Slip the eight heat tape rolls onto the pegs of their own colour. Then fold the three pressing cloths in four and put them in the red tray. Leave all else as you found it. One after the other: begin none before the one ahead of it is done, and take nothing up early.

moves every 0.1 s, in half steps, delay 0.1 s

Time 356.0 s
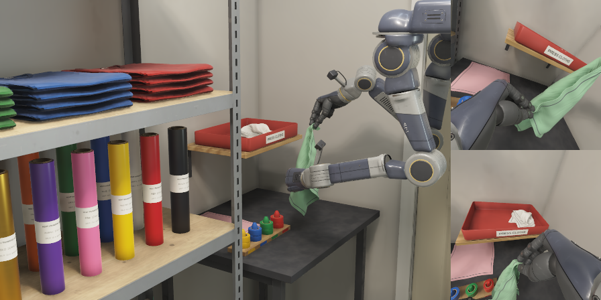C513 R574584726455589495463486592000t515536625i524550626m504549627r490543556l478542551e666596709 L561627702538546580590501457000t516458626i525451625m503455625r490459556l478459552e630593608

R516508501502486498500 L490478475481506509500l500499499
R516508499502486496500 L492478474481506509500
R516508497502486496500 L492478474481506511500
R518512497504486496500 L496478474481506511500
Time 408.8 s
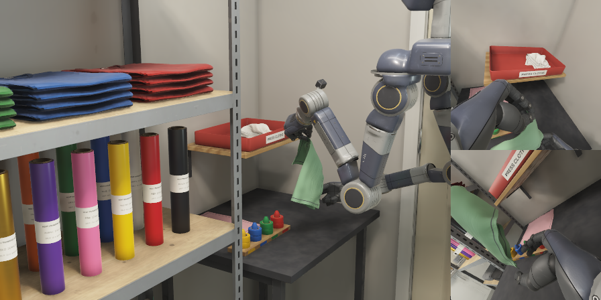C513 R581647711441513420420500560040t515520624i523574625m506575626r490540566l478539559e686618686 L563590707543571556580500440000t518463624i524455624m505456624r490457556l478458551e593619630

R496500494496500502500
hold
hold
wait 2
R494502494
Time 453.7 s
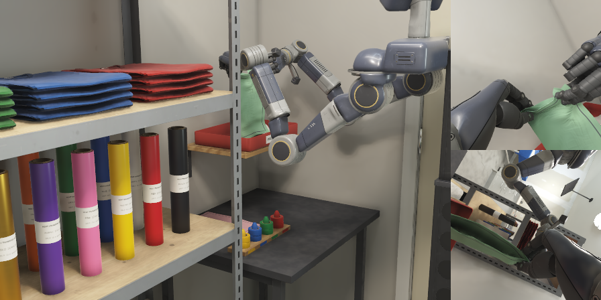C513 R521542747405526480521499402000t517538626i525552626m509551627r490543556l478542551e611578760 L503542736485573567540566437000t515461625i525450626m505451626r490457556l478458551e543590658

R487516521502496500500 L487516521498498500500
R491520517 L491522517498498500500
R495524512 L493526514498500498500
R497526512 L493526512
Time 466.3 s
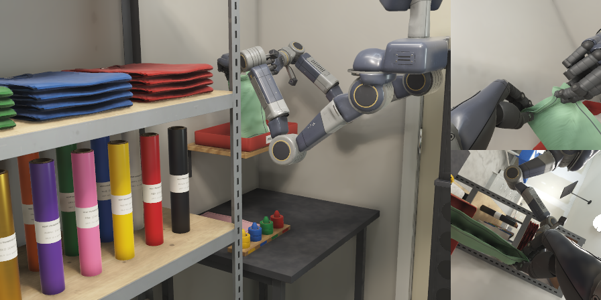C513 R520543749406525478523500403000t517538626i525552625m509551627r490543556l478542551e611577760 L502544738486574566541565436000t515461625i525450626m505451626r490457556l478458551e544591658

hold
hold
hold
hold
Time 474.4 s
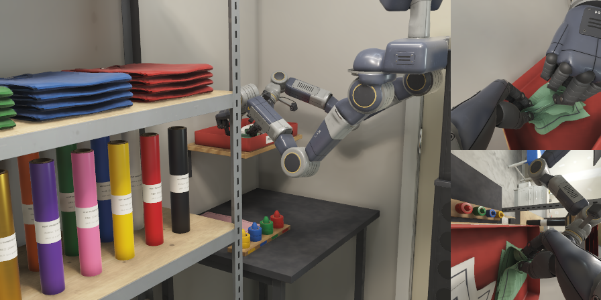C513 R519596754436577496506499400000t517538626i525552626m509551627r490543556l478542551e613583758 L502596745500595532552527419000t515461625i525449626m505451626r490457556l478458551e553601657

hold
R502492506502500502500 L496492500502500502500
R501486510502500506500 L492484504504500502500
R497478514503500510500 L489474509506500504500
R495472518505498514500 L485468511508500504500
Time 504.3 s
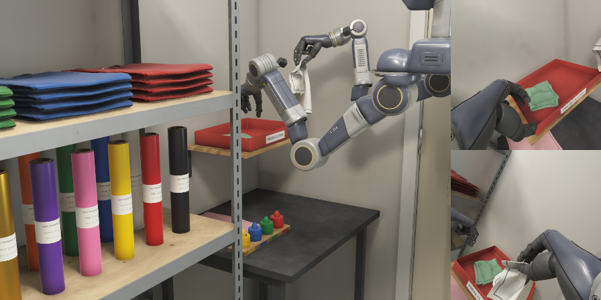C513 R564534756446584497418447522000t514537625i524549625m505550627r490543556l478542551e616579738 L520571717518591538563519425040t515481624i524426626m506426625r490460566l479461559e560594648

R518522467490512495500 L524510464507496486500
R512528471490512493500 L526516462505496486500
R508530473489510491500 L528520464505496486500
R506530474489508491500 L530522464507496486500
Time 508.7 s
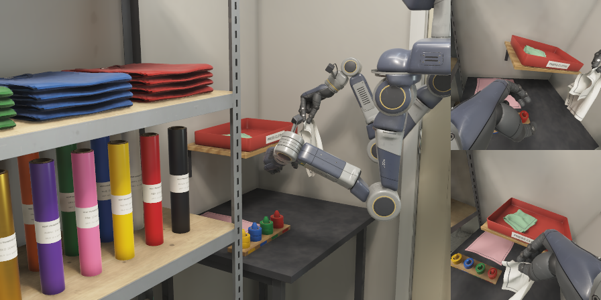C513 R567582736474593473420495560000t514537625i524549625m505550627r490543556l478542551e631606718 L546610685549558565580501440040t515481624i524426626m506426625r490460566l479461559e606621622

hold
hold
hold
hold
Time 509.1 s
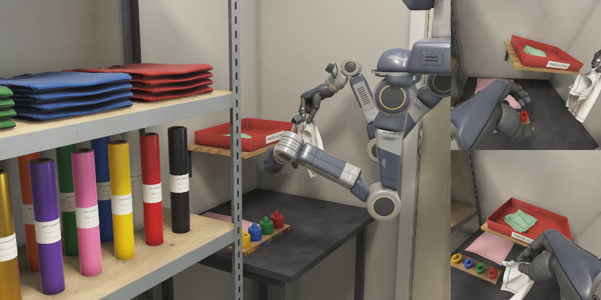C513 R567582736474593473420495560000t514537625i524549625m505550627r490543556l478542551e631606718 L546610685549558565580501440040t515481624i524426626m506426625r490460566l479461559e606621622

hold
hold
hold
hold
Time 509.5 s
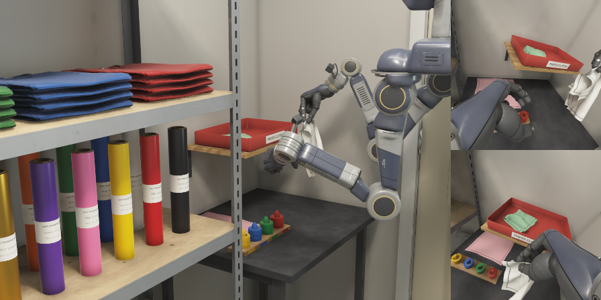C513 R567582736474593473420495560000t514537625i524549625m505550627r490543556l478542551e631606718 L546610685549558565580501440040t515481624i524426626m506426625r490460566l479461559e606621622

hold
hold
hold
hold
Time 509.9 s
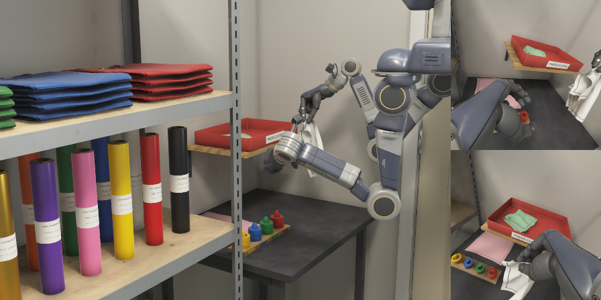C513 R567582736474593473420495560000t514537625i524549625m505550627r490543556l478542551e631606718 L546610685549558565580501440040t515481624i524426626m506426625r490460566l479461559e606621622

hold
hold
hold
hold
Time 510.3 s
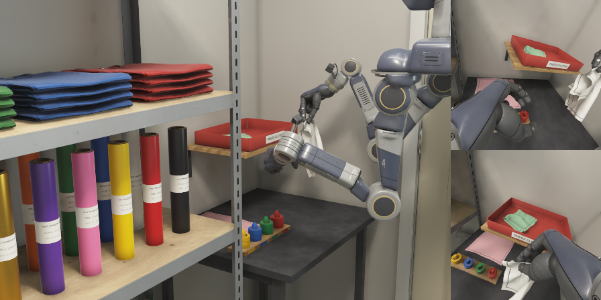C513 R567582736474593473420495560000t514537625i524549625m505550627r490543556l478542551e631606718 L546610685549558565580501440040t515481624i524426626m506426625r490460566l479461559e606621622

hold
hold
hold
hold
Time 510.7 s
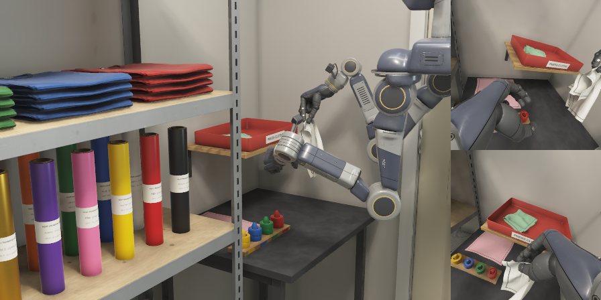C513 R567582736474593473420495560000t514537625i524549625m505550627r490543556l478542551e631606718 L546610685549558565580501440040t515481624i524426626m506426625r490460566l479461559e606621622

hold
hold
hold
hold
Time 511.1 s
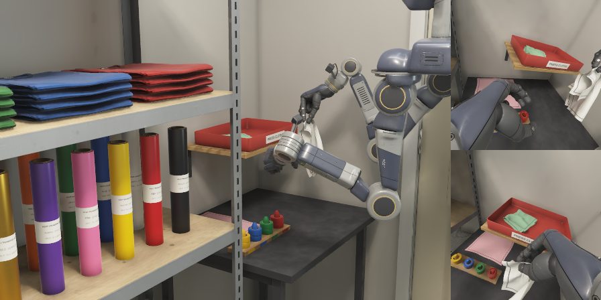C513 R567582736474593473420495560000t514537625i524549625m505550627r490543556l478542551e631606718 L546610685549558565580501440040t515481624i524426626m506426625r490460566l479461559e606621622

hold
hold
R504498498494500504500
R508498496487498511500
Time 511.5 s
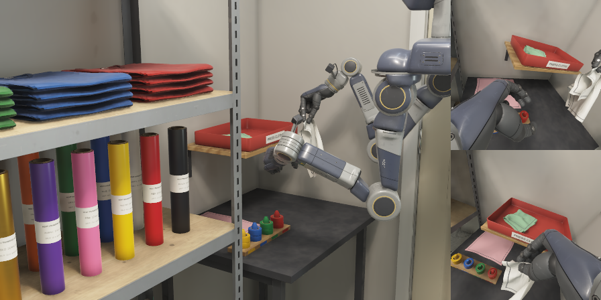C513 R567582736473592472420495560000t514537625i524549625m505550627r490543556l478542551e631606718 L546610685549558565580501440040t515481624i524426626m506426625r490460566l479461559e606621622

R510500493479498515500
R510502493473498520500
R509502491471498522500
R509502489471498520500i496490496
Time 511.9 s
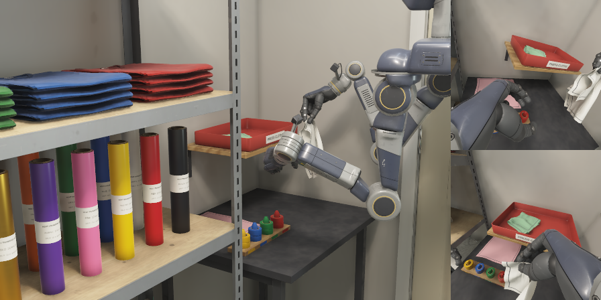C513 R568582734463582457420495560000t514537625i524549625m505550627r490543556l478542551e636610715 L546610685549558565580501440040t515481624i524426626m506426625r490460566l479461559e606621622

R507502490471498520500
R507502492471498520500
R507502492473500520500
R508502494477500517500i498490496
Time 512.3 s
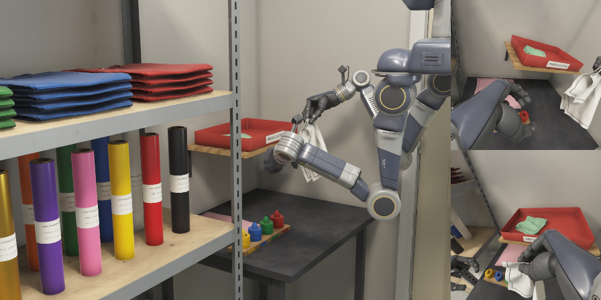C513 R569582732452565441420495560000t513537625i523548625m505550627r490543556l478542551e644615711 L546610685549558565580501440040t515481624i524426626m506426625r490460566l479461559e606621622

R506502494483498513500
R504502496489498509500
R502502498494500504500
hold
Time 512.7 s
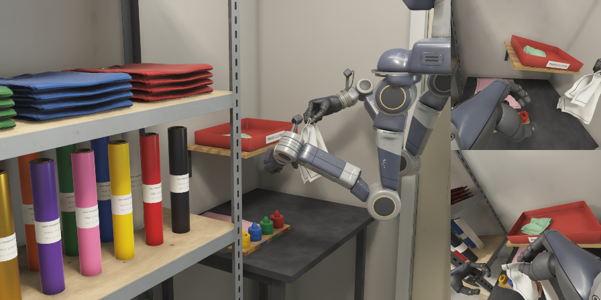C513 R569582730447553434420495560000t514537625i524548625m505550627r490543556l478542551e648617709 L546610685549558565580501440040t515481624i524426626m506426625r490460566l479461559e606621623

hold
hold
hold
hold
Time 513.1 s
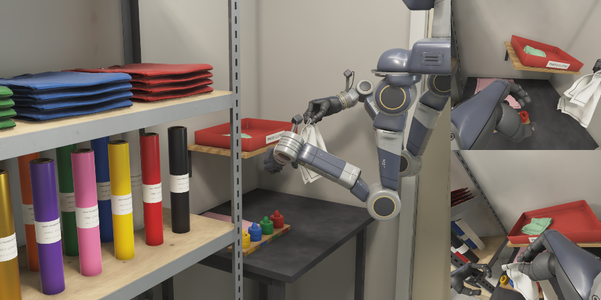C513 R569582730447553434420495560000t514537625i524548625m505550627r490543556l478542551e648617709 L546610685549558565580501440040t515481624i524426626m506426625r490460566l479461559e606621623

hold
hold
hold
hold
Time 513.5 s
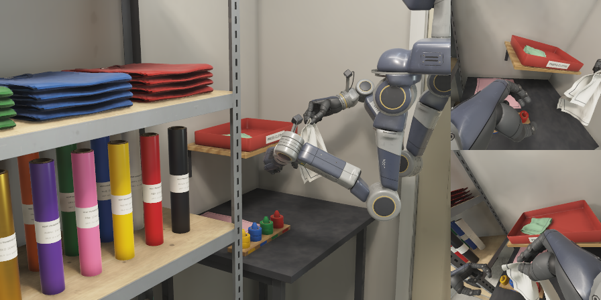C513 R569582730447553434420495560000t514537625i524548625m505550627r490543556l478542551e648617709 L546610685549558565580501440040t515481624i524426626m506426625r490460566l479461559e606621623

hold
hold
hold
hold
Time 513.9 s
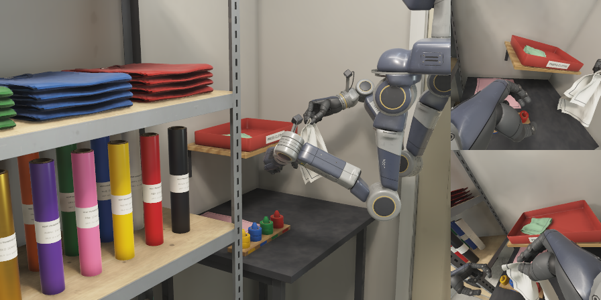C513 R569582730447553434420495560000t514537625i524548625m505550627r490543556l478542551e648617709 L546610685549558565580501440040t515481624i524426626m506426625r490460566l479461559e606621623

hold
hold
hold
hold
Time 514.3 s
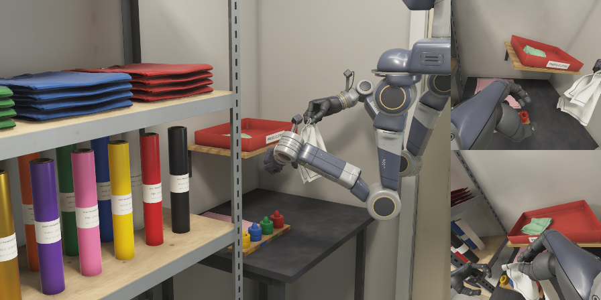C513 R569582730447553434420495560000t514537625i524548625m505550627r490543556l478542551e648617709 L546610685549558565580501440040t515481624i524426626m506426625r490460566l479461559e606621623

hold
hold
hold
hold
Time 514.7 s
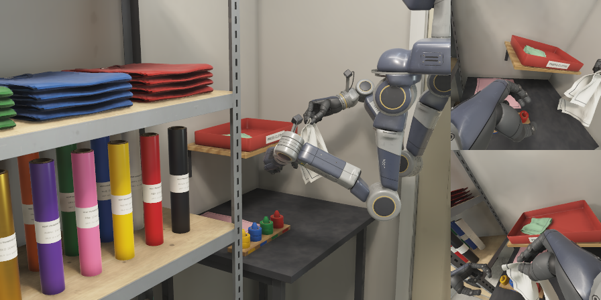C513 R569582730447553434420495560000t514537625i524548625m505550627r490543556l478542551e648617709 L546610685549558565580501440040t515481624i524426626m506426625r490460566l479461559e606621623

R502496498498496500500 L502502504502504498500t500505500i500495500m500495500
R504494498498490500500 L503506512504508496500
R504492498498486500500 L501510518506512494500
R504490498498484500500 L501514522507516492500
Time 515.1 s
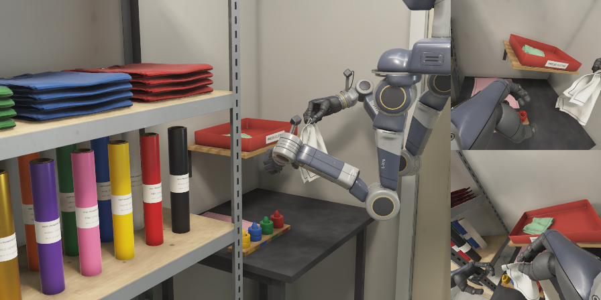C513 R570581730450552431417495556000t514537625i524548625m505550627r490543556l478542551e646615711 L546611687553555564577500437048t515485624i524422626m506422626r490460566l479461559e604621623

R504488496498482498500 L503514522507518492500
R504486496498482498500 L503514520507518492500
R504488496498482500500 L501514520507516492500
R506490496498482500500 L503514520509516491500
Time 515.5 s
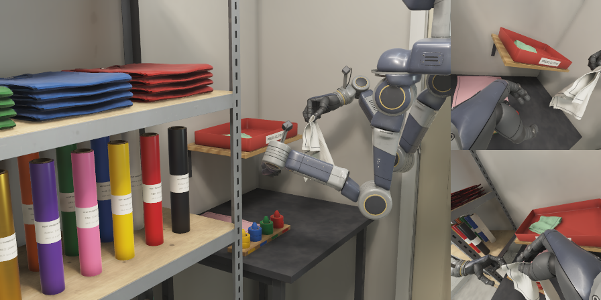C513 R570579729460552424411497545000t514537625i524548625m505550627r490543556l478542551e641613714 L546614691565548560568499427049t515485624i524421626m506421625r490460566l479461559e599620626

R506490494498482500500 L503514520509516491500
R506488494498482500500 L501512520507518492500
R506490496498482498500 L501514520507518492500
R506490496498482498500 L501516518507516492500
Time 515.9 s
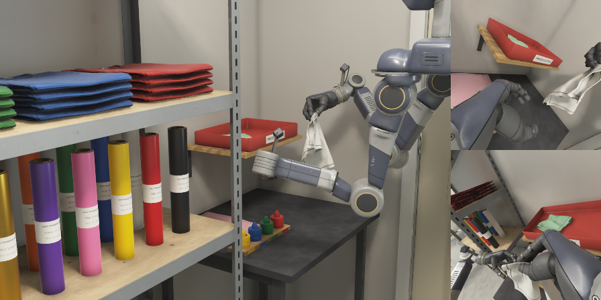C513 R571577728471550419405498532000t514537625i524548625m505550627r490543556l478542551e637610718 L547616696575539553558499418049t515485624i524421626m506421625r490460566l479461559e594619628

R506490494498482500500e489488521 L503518522507516492500
R506490494498482500500e493488524 L504518526507516492500
R508488496498482500500e491488525 L504520534507516490500
R506488496498482500500e491488525 L505524542505516488500
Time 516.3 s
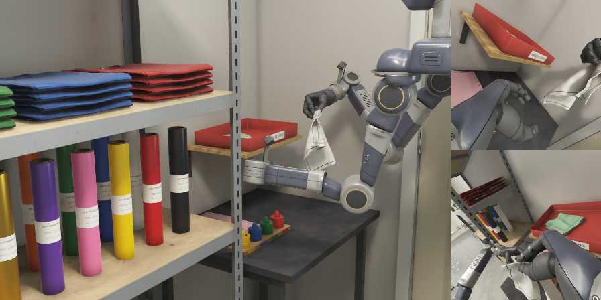C513 R573575727483549415402499519000t514537625i524548625m505550627r490543556l478542551e635607722 L547620701584531545547500412049t515485624i524421626m506421625r490460566l479461559e588617632

R506490496498482498500e491486523 L503528546505514488500
R506490496498482498500e491486523 L503530546505512488500
R506490494498484500500e493488520 L503528544505512490500
R504490496498486500500e495490518 L502524540505512490500
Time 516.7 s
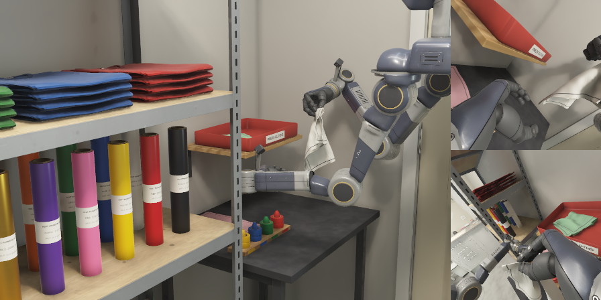C513 R574573726495548412400500506000t514537625i524548625m505550627r490543556l478542551e633605727 L548626711591520536537500407049t515485624i524421626m506421625r490460566l479461559e580612638

R502492496498488500500e497490516 L504518534504508492500
R502496496498492500500e501494514 L505512524502504496500
L505506512502502498500
hold
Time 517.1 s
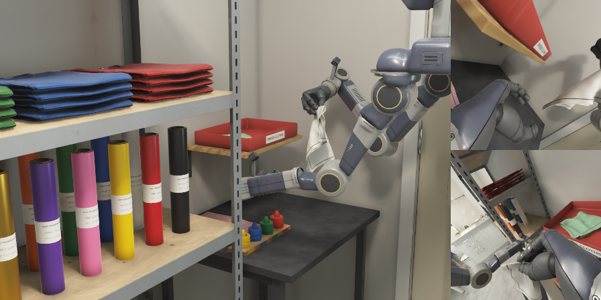C513 R574572725502547412400500498000t514537625i524548625m505550627r490543556l478542551e633604729 L549630717594514531532501405049t515485624i524421626m506421625r490460566l479461559e575608642

hold
hold
hold
hold
